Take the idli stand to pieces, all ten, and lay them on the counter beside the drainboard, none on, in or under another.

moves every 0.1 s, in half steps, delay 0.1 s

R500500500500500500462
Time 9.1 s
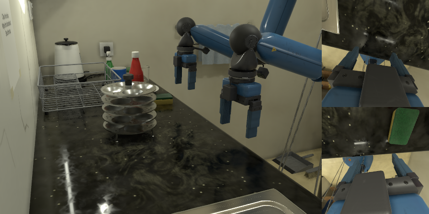C519 R521576546500600500455500589094e597540546 L549576434500600500455500589094e626533445

R499494492499510506500 L507494495500502502500
R496484478499528514500 L514484483497502506500
R494474457496542518500 L525472470495504512500
R492462437492552519500 L532462457492508517500
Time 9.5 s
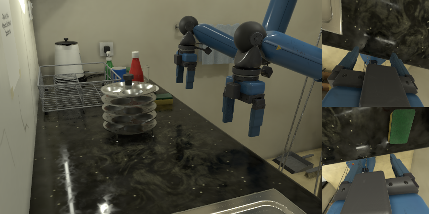C519 R519573540491600499473498596070e600541545 L552572431495600498456500590094e631535444

R494452423486556519500 L538452445490510521500
R492446417482556518500 L540444438489510525500
R488442414478556516500 L540444442490510523500
R486438414474556516500 L537452447492510521500
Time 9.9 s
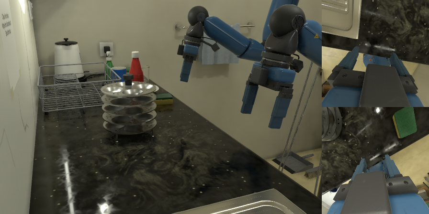C519 R518561523476597494515509598056e600541542 L560561418477597492464499593094e642539443

R487444412473556509500 L528466459492508515500
R489450408472556503500 L521476472495504510500
R492458403470554499500 L510486485497502506500
R496466397470552497500 L503496494
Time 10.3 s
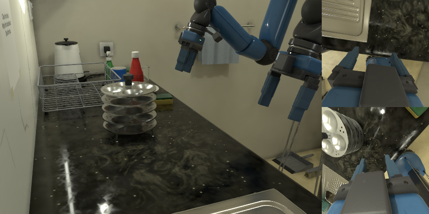C519 R516550502468594486553529580056e595539536 L565555411468594489468500595094e648541443

R498476395473554491500
R498484397476554483500
R498488399478554480500
R498492401482554478500
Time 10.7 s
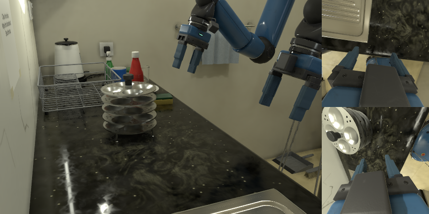C519 R515546479471594482583534545056e587535526 L565555411468594489468500595094e648541443

R498496403484554478500
R500496401486554481500
R500496400490556479500
R498496397496556476500
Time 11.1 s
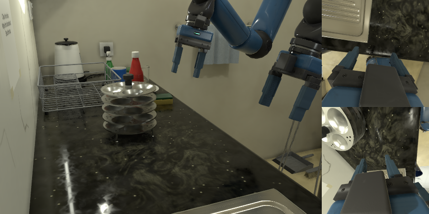C519 R515545457480597484598521504056e579527512 L565555411468594489468500595094e648541443

R496496401500556476500
R497498409502558476500
R497498427508554477500
R497496449514548479500
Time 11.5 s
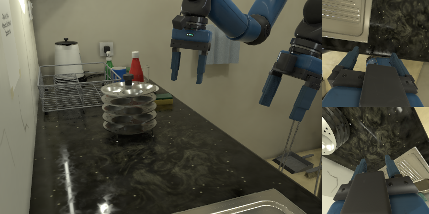C519 R515545437493600493593504463056e571512496 L565555411468594489468500595094e648541443

R499496470512534485500
R499496488507516493500
hold
hold
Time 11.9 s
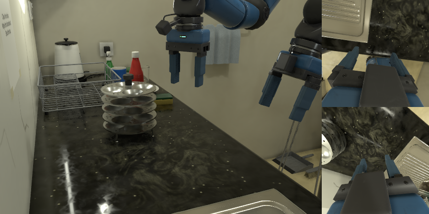C519 R514544433500600501586500448056e567503490 L565555411468594489468500595094e648541443

R500500500
hold
R500500500
B502498497
B507492491
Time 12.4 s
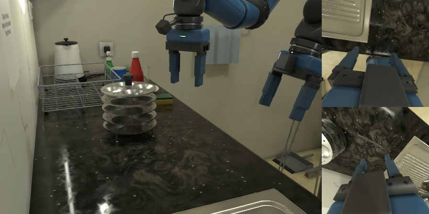C519 R514544433500600500586500448056e566503491 L565555411468594489468500595094e647541443

B514485482
B520478474
B524473468
B527470465
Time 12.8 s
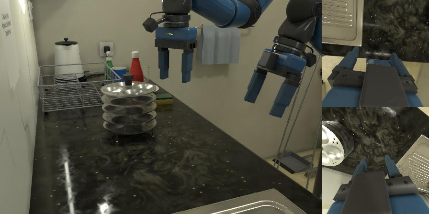C519 R501544445499600501582501443056e554503502 L551555421467594492474499597094e631541448

B527470464
B526471465
B522475469
L508496497500500502500 B517481476
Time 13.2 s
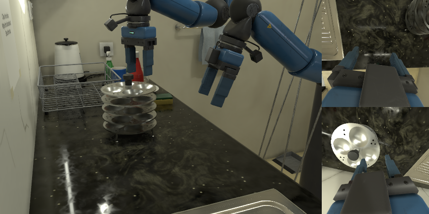C519 R478545471500600500576500434056e539503520 L524555441467594495484500599094e609541458

B511487484
L506498497 B506494492
hold
hold
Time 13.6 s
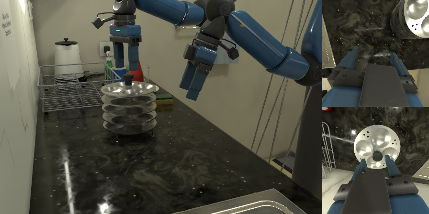C519 R470544481500600500573500431056e535503525 L516555449466594496488500599094e604541461

hold
hold
hold
hold
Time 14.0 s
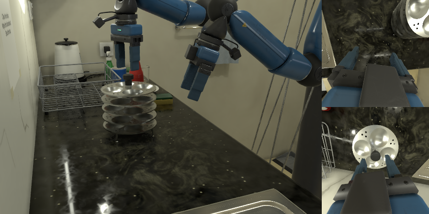C519 R472544479500600500573500431056e535503525 L517555448466594496488500599094e604541461

hold
hold
hold
R504512496
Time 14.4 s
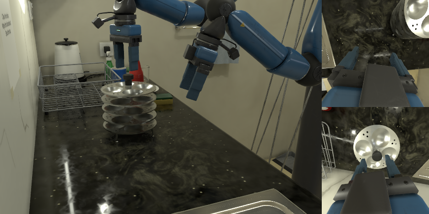C519 R471544480500600500573500431056e535503525 L516555448466594496488500599094e604541461

R502526498
R502534498
R500534498
R502530498500498500500
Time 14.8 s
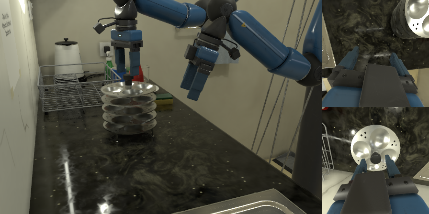C519 R472550479500600500573500431056e536504525 L516555448466594496488500599094e604541461

R502522498
R502512498
hold
hold
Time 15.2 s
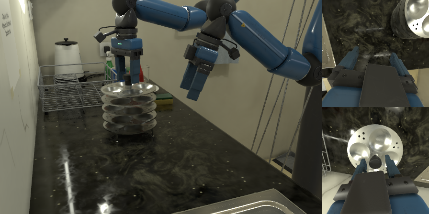C519 R472554479500600500573500432056e536505525 L516555448466594496488500599094e604541461

hold
hold
R500500500500500500471
hold
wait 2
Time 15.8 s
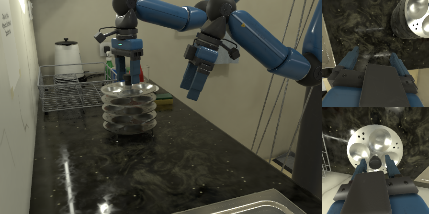C519 R472554479500600500573500432049e536505525 L516555448466594496488500599094e604541461

hold
hold
hold
R502500500500494500500
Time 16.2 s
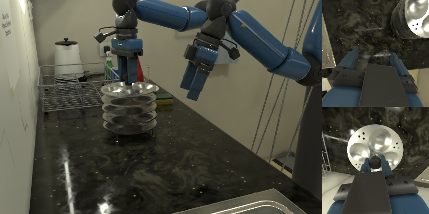C519 R472554479500600500573500432032e536505525 L516555448466594496488500599094e604541461

R502502500500486500493
R502504500500466500504
R502504500500444500500
R502504500500418500500
